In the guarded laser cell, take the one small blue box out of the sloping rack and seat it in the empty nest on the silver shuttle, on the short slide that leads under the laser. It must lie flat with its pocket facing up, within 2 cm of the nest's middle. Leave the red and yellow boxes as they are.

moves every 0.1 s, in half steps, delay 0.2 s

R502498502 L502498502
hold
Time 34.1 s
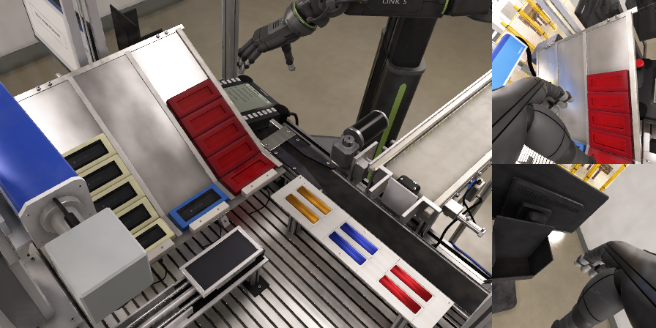C549 R460658562500600500400500507081t513490603i518589604m503590605r489590602l476588586e517603629 L515650445500600500600500493081t513510603i518411604m503410605r489410602l476412586e613604440

Li501500500r500509501l500502501
Lm501500500r500536496l502520506
Li502500500m502500500r502554473l505545497
Lr502545457l506552473
Lr502521459l504534460
hold
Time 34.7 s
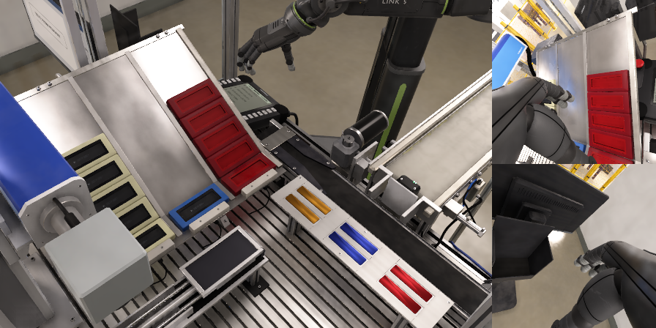C549 R460658562500600500400500507081t513490603i518589604m503590605r489590602l476588586e517603629 L515650445500600500600500493081t513510603i519411604m505411605r490456589l479445590e613604440

Ll500500487
Lt500499500i500501500m500501500l501500498
Lr500500499l500500498
L502500502500498500500
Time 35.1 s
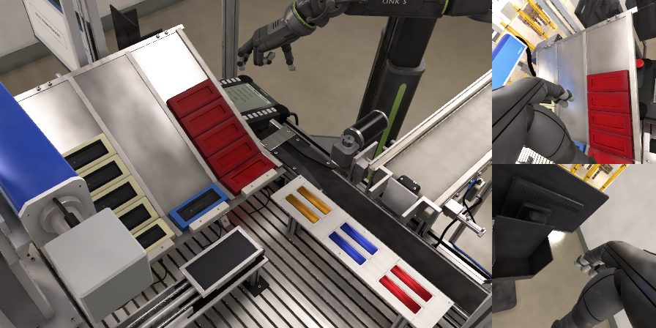C549 R460658562500600500400500507081t513490603i518589604m503590605r489590602l476588586e517603629 L515650445500600500600500493081t513510603i520411604m505411605r491466556l482468552e613604440

L500500500500496500500
L498502498500494502500t500498501i500501501m500503500
L495502494500490502500t500500501i500500501m500501500
L495504492502486502500t500498501i500501501m500502500
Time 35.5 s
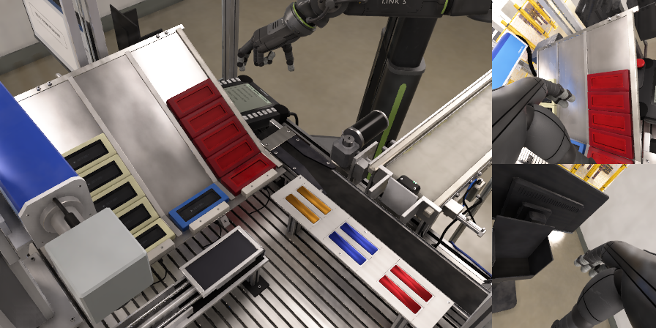C549 R460658562500600500400500507081t513490603i518589604m503590605r489590602l476588586e517603629 L515651444500600500600500495081t513509603i520412604m505412605r491466556l482467551e612604440

L493506491502484502500t500501500i500501500m500499500
L493506491502482502500t500499500m500501500
L493508489502478502500t500501500m500499500
L491508489502476504500t500499500m500501500
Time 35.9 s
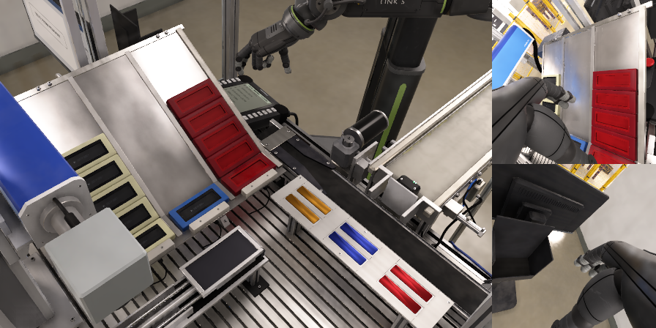C549 R460658562500600500400500507081t513490603i518589604m503590605r489590602l476588586e517603629 L513652443499600502600501503081t513509604i520414605m505413605r491466556l482467550e611603440

L489510487502474504500m500499500
L486510485502472504500i500501500m500501500
L486512481504468504500
L486512479504466504500t500499501m500502500
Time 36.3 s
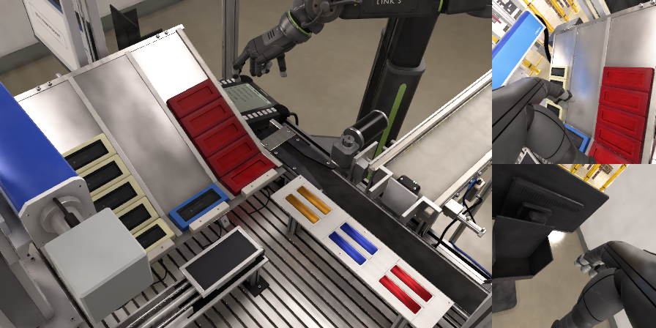C549 R460658562500600500400500507081t513490603i518589604m503590605r489590602l476588586e517603629 L511654440497600503598502520081t513508604i520414605m505413605r491466556l482467550e610601439

L486514479504464504500t500500501m500501500
L484514478504464504500t500499500m500501500
L482516478504462504500
L481516476504460504500t500499500i500501500m500501500
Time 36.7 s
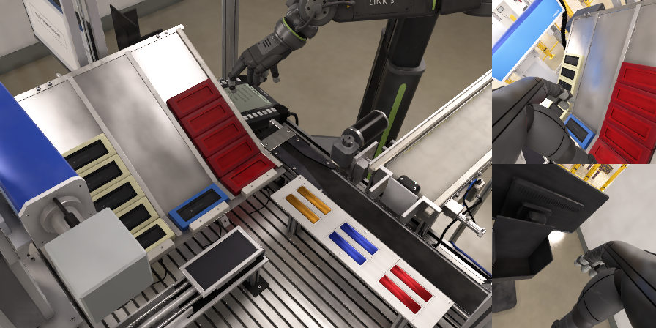C549 R460658562500600500400500507081t513490603i518589604m503590605r489590602l476588586e517603629 L508656437495600505593503537080t513507604i520414605m505414605r491466556l482467550e606600439

L479516476504458504500
L479516476505458506500i500502500m500501500
L477516474505456506500
L477516474505456506500t500499500m500501500
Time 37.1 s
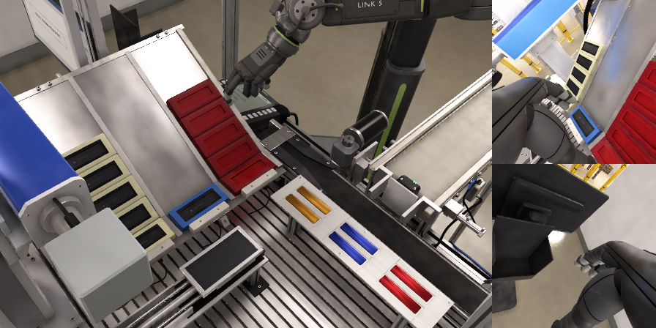C549 R460658562500600500400500507081t513490603i518589604m503590605r489590602l476588586e517603629 L504660432491599507580503560078t513506604i520416605m505415605r491466556l482467550e602601436

L477518474504454504500m500501500
L479518474504454504500t500498500i500501500
L479520474505454506500m500501500
L479520474505454506500i500501500
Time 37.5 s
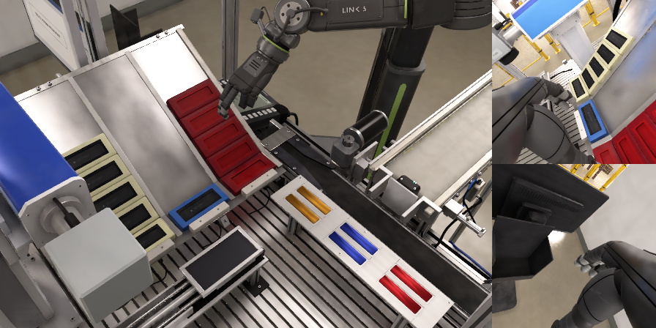C549 R460658562500600500400500507081t513490603i518589604m503590605r489590602l476588586e517603629 L499663427487599508562502579075t513504604i520417605m505416605r491466556l482467550e595605434

L479520474505454506500t500499500m500502500
L479518474504452504500t500499500i500501500m500502500
L479518472504452504500
L479518472504452504500t500499500i500502500m500502500
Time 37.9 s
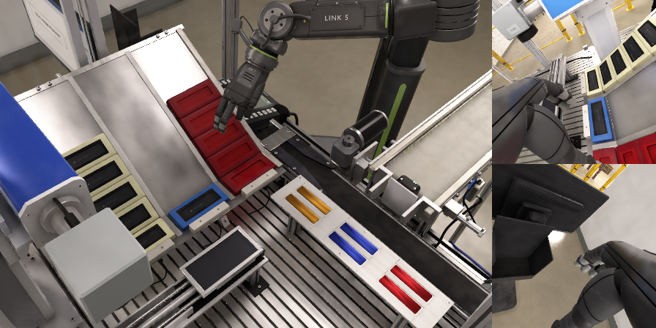C549 R460658562500600500400500507081t513490603i518589604m503590605r489590602l476588586e517603629 L496666423483598507542501591073t513503604i520418605m505418605r491466556l482467550e588609431

L479518472504454504500m500501500
L477518474505454506500t500499500m500501500
L479518476505458506500m500501500
L481516476504462504500
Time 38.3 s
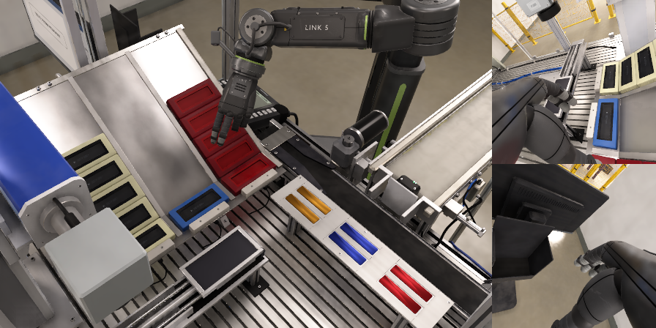C549 R460658562500600500400500507081t513490603i518589604m503590605r489590602l476588586e517603629 L492669418479598505516498599070t513502604i520420605m505419605r491466556l482467550e580615430

Re500500498 L484512478502464504500t500499500i500501500m500501500e456512503
L486512479502464504500e454496505
L486514481502464504500t500499500m500501500e452484507
L484514480504464504500e451482509
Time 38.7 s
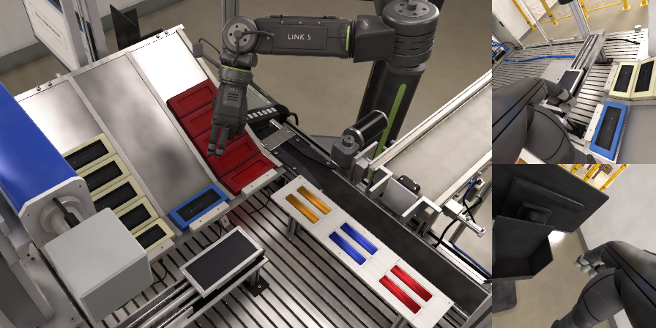C549 R460658562500600500400500507081t513490603i518589604m503590605r489590602l476588586e517603629 L488672413476597502491496600068t513501604i519421605m505420605r491466556l482467550e573618430

L484516480504464504500t500499500i500501500m500501500e447480512
L482516480504464504500m500501500e443472516
L482516482504466504500t500499500i500501500m500501500e438456523
L482516486504466504500e433448529
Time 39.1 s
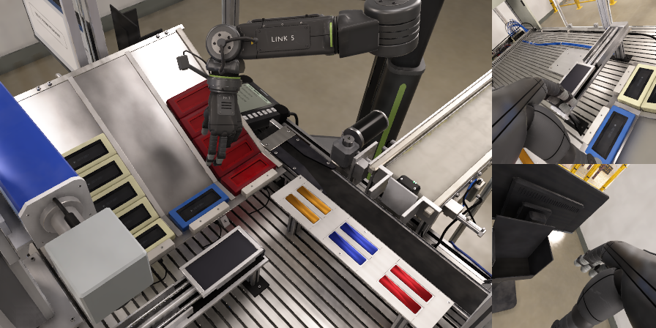C549 R460658562500600500400500507081t513490603i518589604m503590605r489590602l476588586e517603629 L485675409474597499470493595066t513500604i519421605m505421605r491466556l482467550e565614432

L482514486504468504500t499499500i500501500m500501500e431450533
L483512488505470506500e433462533
L485510488502472504500m500501500e437472533
L487508487502474504500t500499500e445480530
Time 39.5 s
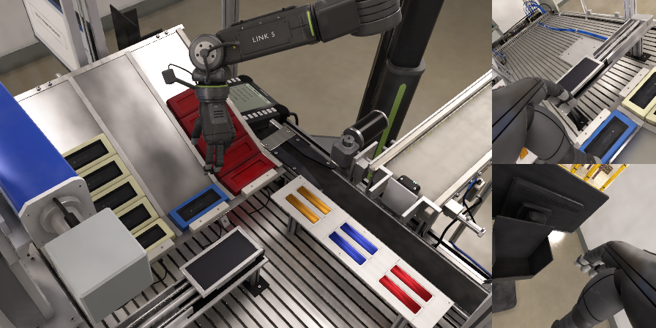C549 R460658562500600500400500507081t513490603i518589604m503590605r489590602l476588586e517603629 L482678406473596497455490589065t513499604i519422605m505422605r491466556l482467550e554606436

L489506487502476504500i500501500m500501500e452494523
L491506487502478502500e460502520
L493506489502480502500e464506518
L495504492502484502500e468502517
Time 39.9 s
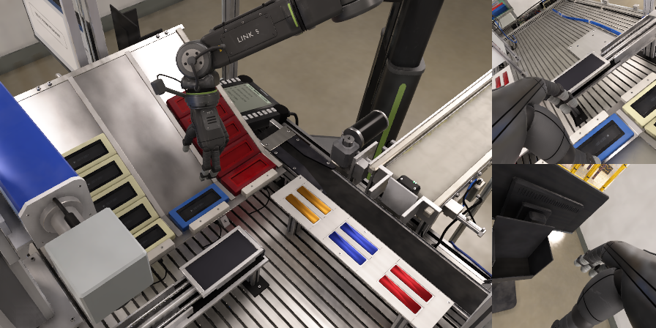C549 R460658562500600500400500507081t513490603i518589604m503590605r489590602l476588586e517603629 L479679403472596495443488581063t512499604i519423605m505423605r491466556l482467550e547604440

L497502494502486502500e472498517
L498500496500490502500
L500500498
L502500500500496500500
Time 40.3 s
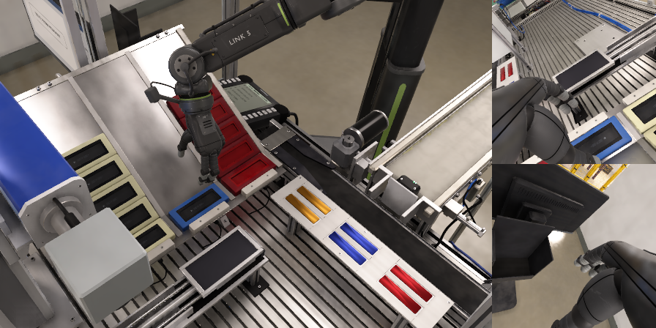C549 R460658562500600500400500507081t513490603i518589604m503590605r489590602l476588586e517603629 L478680402472596494437486576063t512499604i519423605m505423605r491466556l482467550e542604443

hold
L502498502
hold
hold
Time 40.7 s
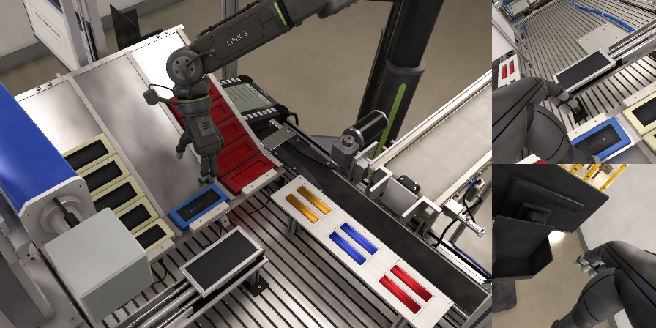C549 R460658562500600500400500507081t513490603i518589604m503590605r489590602l476588586e517603629 L478681401472596493435486575063t512499604i519423605m505423605r491466556l482467550e541605443

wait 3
L506496503
L507494505
hold
hold
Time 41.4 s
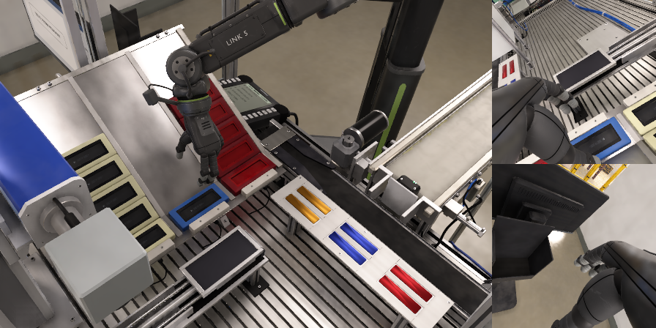C549 R460658562500600500400500507081t513490603i518589604m503590605r489590602l476588586e517603629 L478681402472596493435486575063t512499604i519423605m505423605r491466556l482467550e542604443

hold
R502500504 L504498502
R502508504e498514498 L504506502e496510502
R504522504e498528498 L504520502e496524502
R504540502e498544498 L502538502e494540503
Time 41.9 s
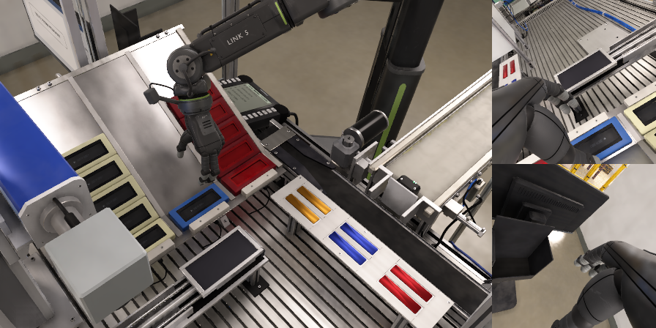C549 R460658562500600500400500507081t513490603i518589604m503590605r489590602l476588586e517603629 L478681402472596493435486575063t512499604i519423605m505423605r491466556l482467550e542604443

R502556502e498554496 L502554502e490552503
R502560502e498558496 L502558502e492556503
R502558502e498556496 L502556502e494556503
R502548502e500552498 L502548502e496552502
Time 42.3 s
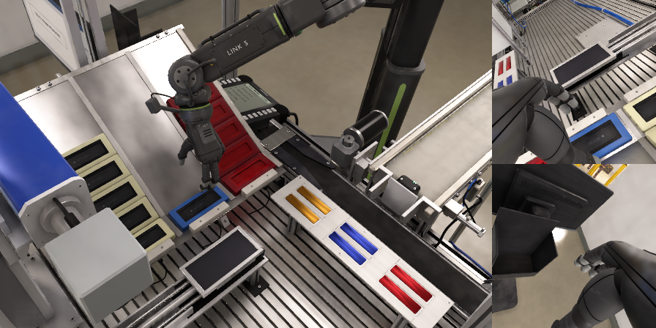C549 R460668562500600500400500507081t513490603i518589604m503590605r489590602l476588586e516611629 L478690402472596493435486575063t512499604i519423605m505423605r491466556l482467550e541612443

R502546502e500552498 L504546502e496552502
R502544502e500552498 L504544504e498552502
R502538502e502548498 L502536504e500550502
R502524502 L502522502
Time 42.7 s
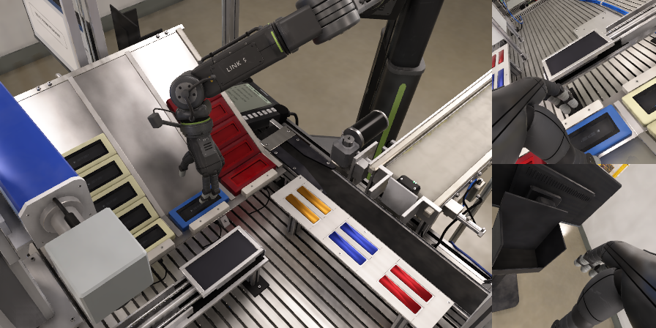C549 R460676562500600500400500507081t513490603i518589604m503590605r489590602l476588586e516619629 L478698402472596493435486575063t512499604i519423605m505423605r491466556l482467550e541620443

hold
hold
hold
hold
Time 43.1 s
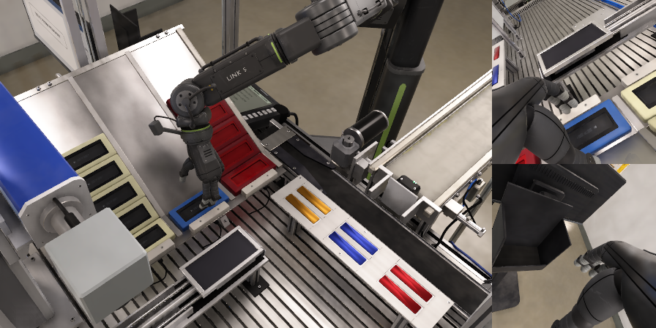C549 R460678562500600500400500507081t513490603i518589604m503590605r489590602l476588586e517623629 L478700402472596493435486575063t512499604i519423605m505423605r491466556l482467550e542624443

Lt500501500i499498501m500505499
Lt500505500i497494501m499522492
Lt500509500i495491500m499534477
Lt500510499i494491498m500533464
Lt500507499m501519470
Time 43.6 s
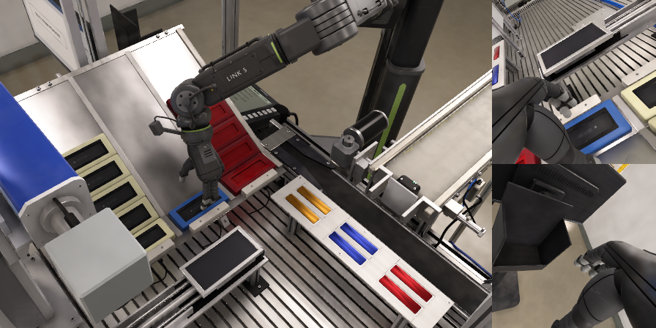C549 R460678562500600500400500507081t513490603i518589604m503590605r489590602l476588586e517623629 L478701402472596493435486575061t512503604i517417606m504444597r491466556l482467550e542624443

hold
Lm500502494
Lm500501495
Lt500498501i500503501
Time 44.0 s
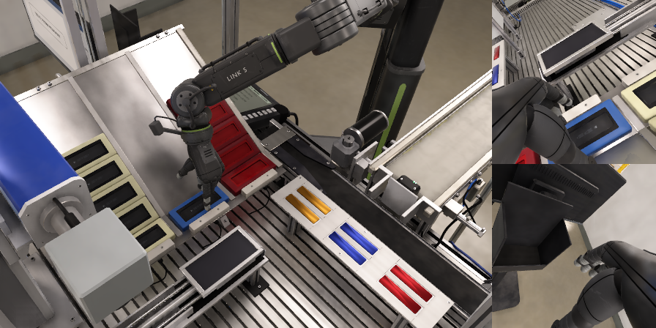C549 R460678562500600500400500507081t513490603i518589604m503590605r489590602l476588586e517623629 L478700402472596493435486575059t512510603i513414605m505463567r491466556l482467550e542624443

L504498504t500493501i500505501
L507500505498500500500t500489501i500505500
L513502509498500498500t500489501i500503500
L517504512496500498500i500503499
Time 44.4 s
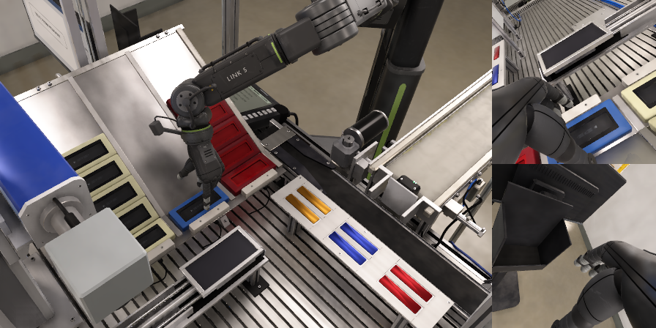C549 R460678562500600500400500507081t513490603i518589604m503590605r489590602l476588586e517623629 L478701402472596493435486575052t512505604i513419606m505464563r491466556l482467550e542624443

L520508516496500496500t500499500i500501500
L524510518495500494500t500497501i500514501m500500498r500500499l501500499e497488506
L526512517495500494500t500504499i500503500m500500499r500500499l501500500e493484511
L528512519493500495500t500501499r501500500e493482511
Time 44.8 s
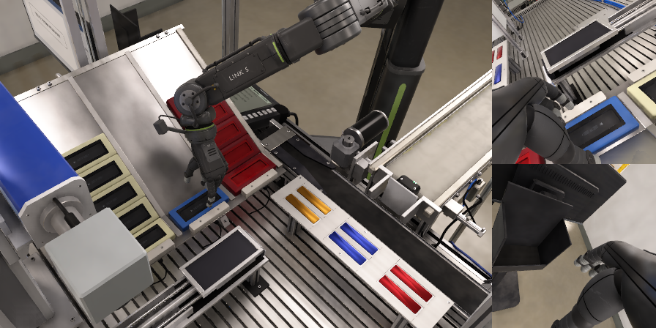C549 R460678562500600500400500507081t513490603i518589604m503590605r489590602l476588586e517623629 L482702404474596491435490575040t512498606i513427606m505464562r491466555l482467550e543623443

L530512519493500493500t500504498r500500501e495488509
L530510521493500493500t500500499e497490506
L530512521495500492500t500497500i500504500e496494504
L528512519495500494500t501480500i501521499m500500499r500500498l500500498
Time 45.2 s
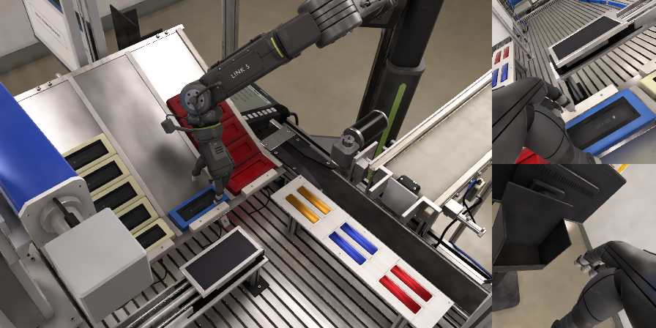C549 R460678562500600500400500507081t513490603i518589604m503590605r489590602l476588586e517623629 L486705407478597487435495576043t512500605i513424605m505464562r492466556l482467550e543620444

L524510518495500494500t500498500i500499500m500500501r500500499l500500499
L522508516
L517506512498500496500r500500501l500500501
L513502509498500498500
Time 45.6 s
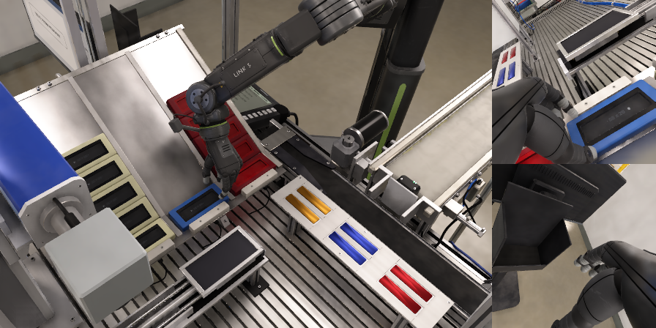C549 R460678562500600500400500507081t513490603i518589604m503590605r489590602l476588586e517623629 L490707409480597485435498576034t512493605i513429606m505464562r492466555l482467549e543619445

hold
Lt500501500
hold
hold
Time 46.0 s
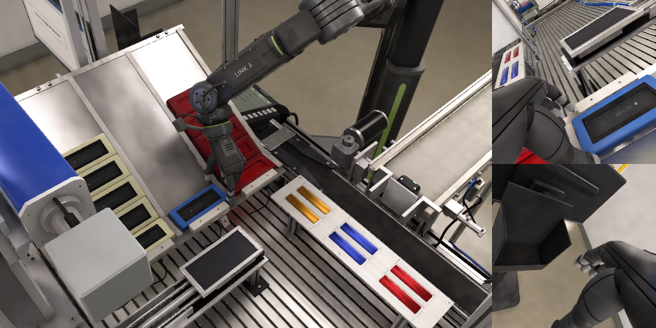C549 R460678562500600500400500507081t513490603i518589604m503590605r489590602l476588586e517623629 L491707410481597484435500576041t512498605i513424605m505464563r492466556l482467550e543619445

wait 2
L502500502
hold
L502502502
L504504502
L504506502
L502508502
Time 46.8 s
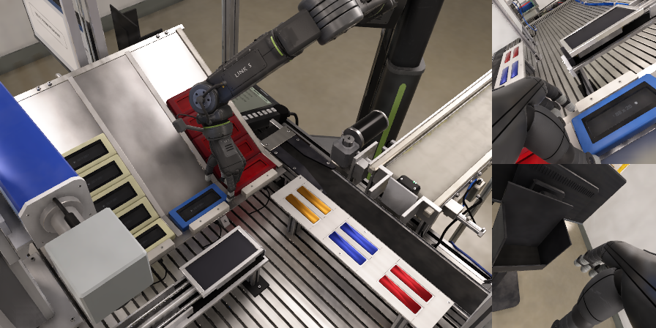C549 R460678562500600500400500507081t513490603i518589604m503590605r489590602l476588586e517623629 L491708410481597484435500576041t512498605i513424605m505464563r492466556l482467550e543619445

L502508502
L502508502
L504508504
L504508504
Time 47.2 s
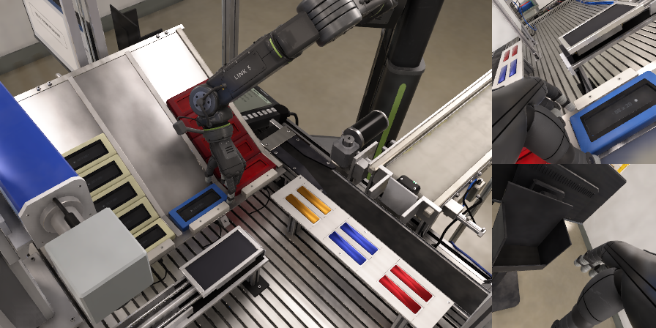C549 R460678562500600500400500507081t513490603i518589604m503590605r489590602l476588586e517623629 L491710410481597484435500576041t512498605i513424605m505464563r492466556l482467550e542620445

L504506502
L502504502
L502502502
hold
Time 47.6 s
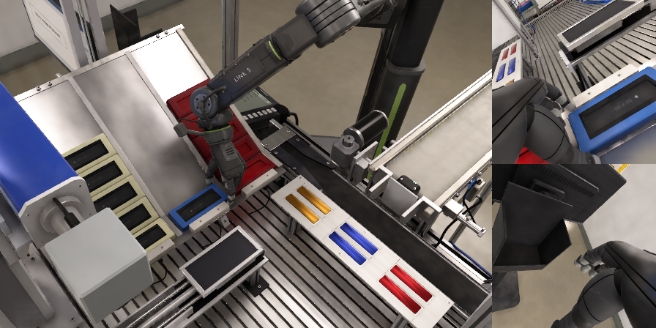C549 R460678562500600500400500507081t513490603i518589604m503590605r489590602l476588586e517623629 L491711410481597484435499576041t513497605i513424605m505464563r492466556l482467550e542621445

hold
Lt500499500i500502500
R502498502 Lt500496500i500506500m500500499
Lt500482499i501519499m500500498r500500498l500499498
Lt502468495i503532494m500500497l501500498
Lt500502500i500497500m500500501r500500501l501500500
Lt500494500i500509500m500500501r500500501l500500501
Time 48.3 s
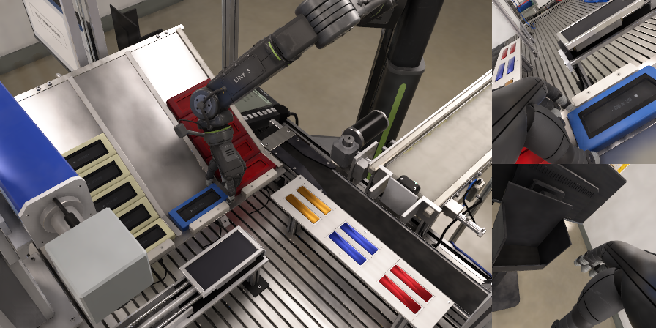C549 R460678562500600500400500507081t513490603i518589604m503590605r489590602l476588586e517623629 L491712410481597484435499576033t513492605i513430605m505464560r492466554l482467549e541621445

L502498504t501484499i501518498m500500498r500499498l500499499
Lt502474496i503528494r500500497l500500498
Lt502470494i503529493l501500498
Lt502466492i504532491m501500497r500500498l500500498
Lt503456486i505541484r500500498
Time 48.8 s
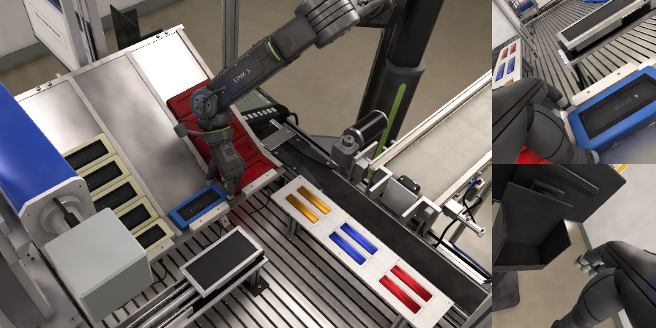C549 R460678562500600500400500507081t513490603i518589604m503590605r489590602l476588586e517623629 L491712410481597484435500576033t513493605i513432605m505464559r492466553l482467548e541621445

L502500502t504456485i506542483m500500497r500500498l500500498
Lt504454484i505544481m500500497r500500498l500499498
Lt504456485r500500498
Lt503462488i506540486m500500498r500500498l500499498
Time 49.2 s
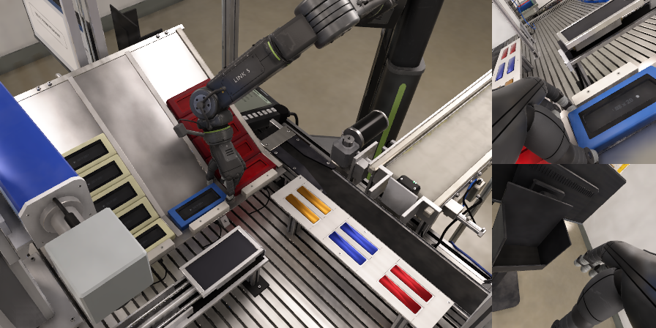C549 R460678562500600500400500507081t513490603i518589604m503590605r489590602l476588586e517623629 L491712410481597484435500576032t513491605i512431605m505464556r492466551l482467546e541621445

L502498500t502470493i504534491m500499498r500499498
Lt501478496i503526495l500499498
Lt501484498i503520498
Lt501487499i503515499m500499499r500499499
hold
Lt501478497i503522496m500500501r499499500
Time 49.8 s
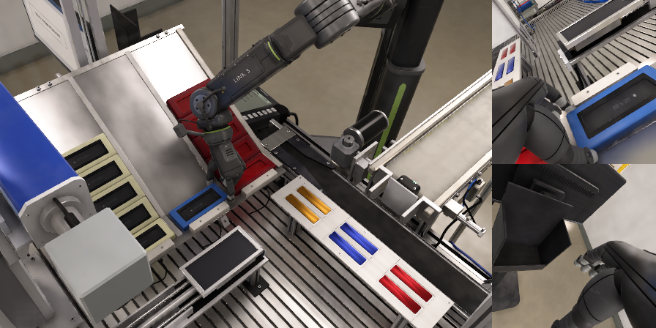C549 R460678562500600500400500507081t513490603i518589604m503590605r489590602l476588586e517623629 L491712410481597484435500576034t513493605i512431605m505463553r492465548l482465543e541621445

Lt502465492i504535490l500501501
Lt504454484i506545481
L502496504t504453484
L502494504t504453483m500500499
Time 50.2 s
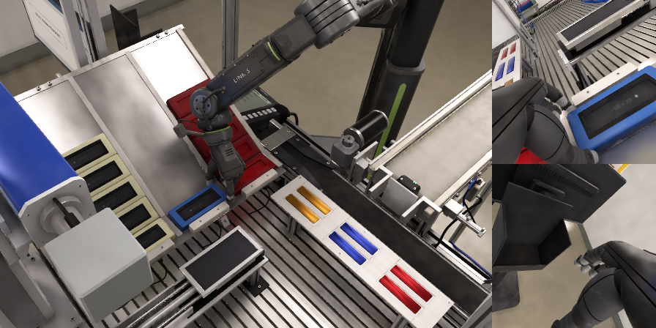C549 R460678562500600500400500507081t513490603i518589604m503590605r489590602l476588586e517623629 L491712410481597484435500576033t512493604i511432605m505463553r491465547l482465543e541621445

L502490502t504456485i506544482r500499499l500499499
L502488502t504462489i505540486
L504486502t503470493i503535491
L504484502t503477496i503528495
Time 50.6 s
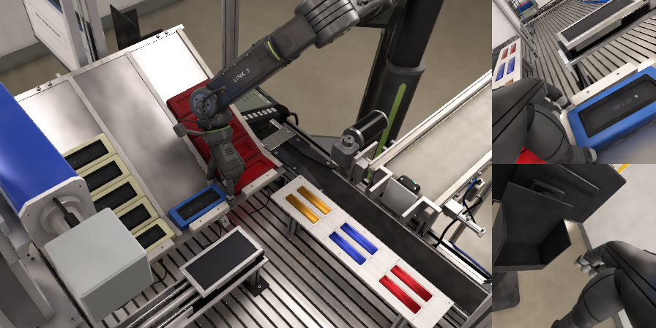C549 R460678562500600500400500507081t513490603i518589604m503590605r489590602l476588586e517623629 L491711410481597484435500576032t512490604i513430605m505463553r491464547l481465543e542621445

L504482502t502483498i504521497
L502482502t501487499i503516499
L502484502t500486499i501517498
L500486502t501477497i502524496m500500501
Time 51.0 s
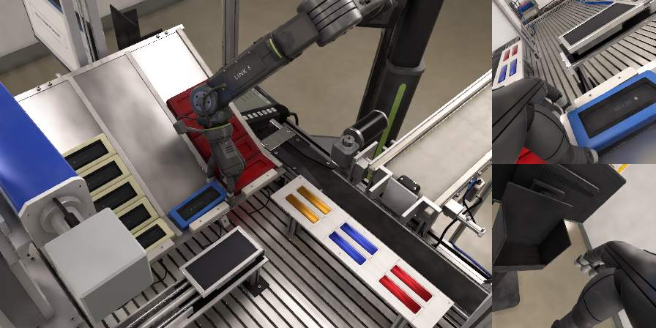C549 R460678562500600500400500507081t513490603i518589604m503590605r489590602l476588586e517623629 L491709410481597484435500576034t513493605i513431605m505463552r491464547l481465543e543619444

L502488502t503463491i504535489r500500501l501501501
L502492502t505452484i506544482
Lt505452483i502544481l501500500
Lt509453483i497544480r500500499
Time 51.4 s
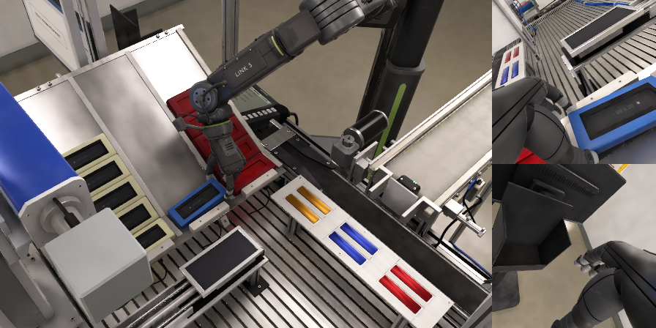C549 R460678562500600500400500507081t513490603i518589604m503590605r489590602l476588586e517623629 L491707410481597484435499576033t511493604i521432606m505463553r491464547l482465543e543619444

Lt511455484m500500499
Lt509462488i503542485
Lt506470492i503536490
Lt503478496i502528495
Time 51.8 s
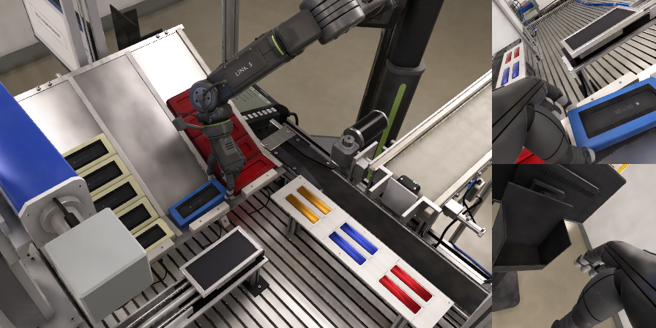C549 R460678562500600500400500507081t513490603i518589604m503590605r489590602l476588586e517623629 L491707410481597484435500576032t514490604i513429605m505463553r491464547l482465543e543619445

Lt502486499i501519498
L504496504t502487499i503514499
Lt501488499i502511499
L503498506502500502500t500481498i502515498
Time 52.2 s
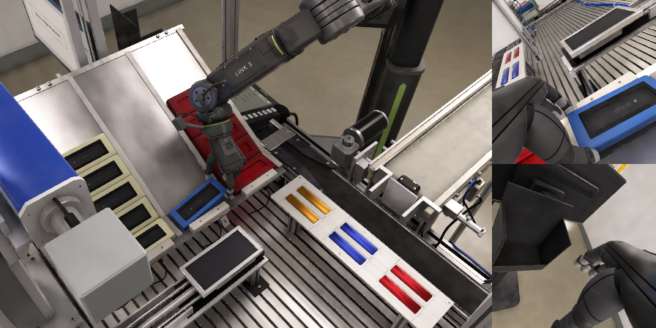C549 R460678562500600500400500507081t513490603i518589604m503590605r489590602l476588586e517623629 L491707410481597484435500576034t514494605i511432605m505463552r491464547l482465543e543618444

L501498506504500504500t501470495i503527494m500500501r500500501l500500501
L499498508504500504500t503456487i506541485
L499500508504500504500t503453483i507544481
L499500510505500506500t503453483i507545481r500500499
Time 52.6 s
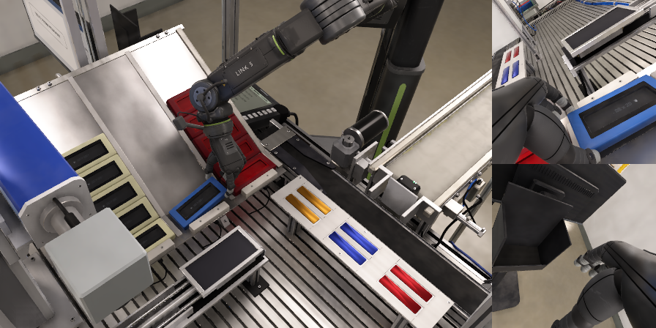C549 R460678562500600500400500507081t513490603i518589604m503590605r489590602l476588586e517623629 L491707411480597486435497576033t515493604i512432605m505463553r491464548l482465543e544618444

L499502510505500506500t503454484i508544482l500500499
L501500510507500505500t501460487i506543484m500500499
L499500508507500505500t500467491i505538489
L499500508507500505500t499475495i504530494
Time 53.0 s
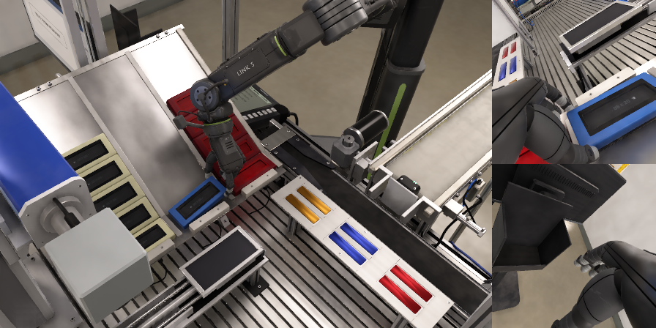C549 R460678562500600500400500507081t513490603i518589604m503590605r489590602l476588586e517623629 L490707413477597489435494576032t515490604i511430605m505463553r491464547l481465543e545619443

L499502510505500506500t500482497i500524496
L501502510505500506500t503484498i496522496
L501502510505500506500t504483498i500520497
L501502508507500505500t503478497i501523496
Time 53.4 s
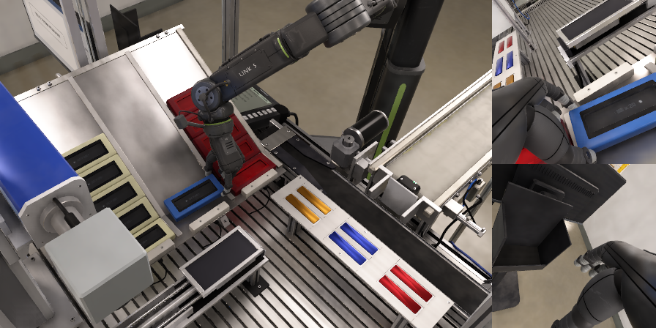C549 R460678562500600500400500507081t513490603i518589604m503590605r489590602l476588586e517623629 L489708414474596492435489575033t512492604i513431605m505463552r491464547l481465542e546619442

L501502506t503467493i503533491m500500501
L501502506504500504500t504455486i506542484
L501500506t504453484i508544482
L501500506t503455485i508542483
